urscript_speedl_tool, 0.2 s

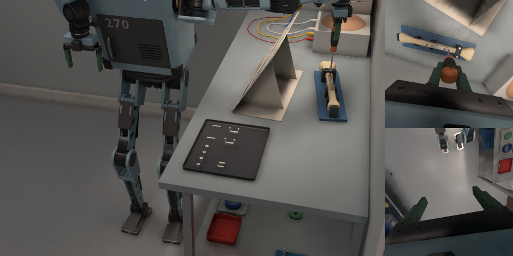R -408 857 1710, 0 100 0, 96 0 -29, 110. L 523 820 1851, 0 100 1, 13 -1 99, 31. Base. Camera 1060, -1 55 83, 100 2 0

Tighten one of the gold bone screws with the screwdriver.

speedl(in_tool([0.000, 0.000, 0.000, 0.00, 0.00, 0.00]), a=5) # right
rq_move(0) # right
speedl(in_tool([0.001, -0.005, 0.005, 0.00, 0.02, 2.09]), a=5) # left
rq_move(205) # left
set_base([0.000, 0.000, 0.00])
